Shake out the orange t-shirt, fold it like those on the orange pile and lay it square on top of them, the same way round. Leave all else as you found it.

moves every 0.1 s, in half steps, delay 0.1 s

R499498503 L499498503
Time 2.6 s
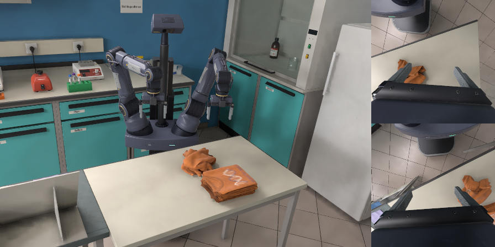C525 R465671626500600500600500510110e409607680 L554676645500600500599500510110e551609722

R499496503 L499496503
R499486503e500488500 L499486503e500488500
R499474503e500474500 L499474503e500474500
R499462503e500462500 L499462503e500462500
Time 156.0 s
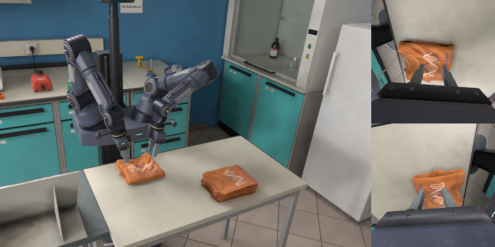C525 R439696563517598510458498591045e389574579 L469697579484598492546500411045e530606632

R484492501520530491500 L497506511
R484492501520530491504 L497508511
R484492503520530491500 L497508509
R485492500520530489504 L498508507
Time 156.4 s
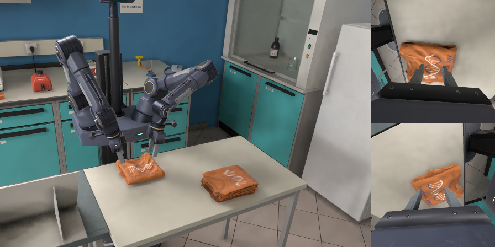C525 R436695562526595518477488596059e382575576 L469698581484598492546500411049e530606633

R487494500520530489500 L499508509
R487496500520530491504 L499510511
R488496502520530491500 L499508509
R488494502520530491504 L498508507
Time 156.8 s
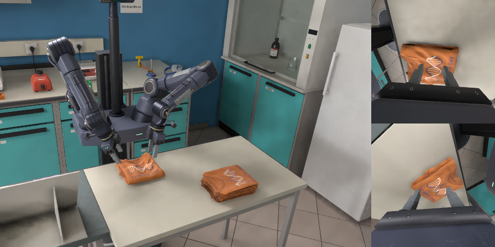C525 R433694562538589525499473596067e372578572 L469701582484598492546500411049e530607633

R490496501518530492500 L496508508
R491498499518530492504e479508492 L496510508499500498505
R492496501520530489500e478510490 L498510507
R492496501522528489504 L497510505500500500503
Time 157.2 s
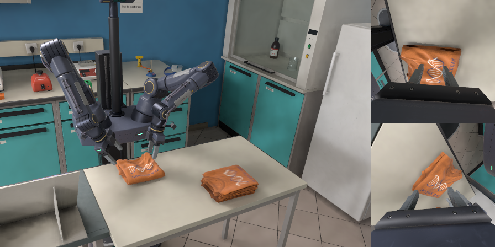C525 R432693562548583528516461591075e368579571 L468702583485599492546500411049e530607632

R492496502525522492500 L499510504
R492498502529518493504 L499510504
R490502503530516490500 L499510504
R489506506532516490504 L499512504500500500503
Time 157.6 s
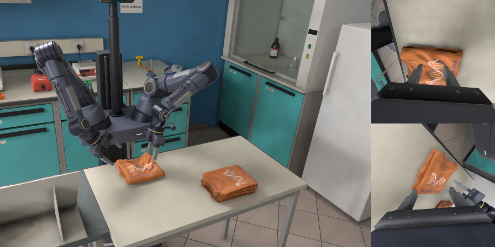C525 R430693562558574533527444578083e364582568 L468705584485599492546500411052e530608631

R490508507532516490500 L499512504e505514496
R494510506531516492503 L499512504500500500505
R494512506531516492500 L499510504
R495512504532518490504 L500512506
